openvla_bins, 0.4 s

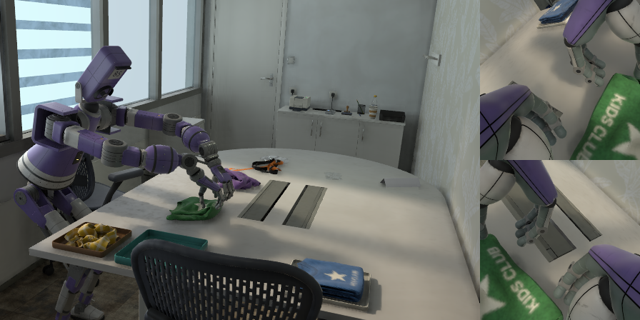R -126 192 2049, -6 97 25, 99 2 15, 39, tips 15 20 124, 21 74 125, 4 74 125, -12 74 122. L -88 164 2165, -6 97 26, -74 -21 64, 39, tips 15 -20 124, 21 -74 125, 4 -74 125, -13 -74 121. Base. Camera 782, 6 -96 -26

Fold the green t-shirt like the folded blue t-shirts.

128 107 121 128 128 128 104 128 128 128 128 128 128 128 128 128 128 128 128 129 107 126 128 128 128 103 128 128 128 128 128 128 128 128 128 128 128 128 128 128 128
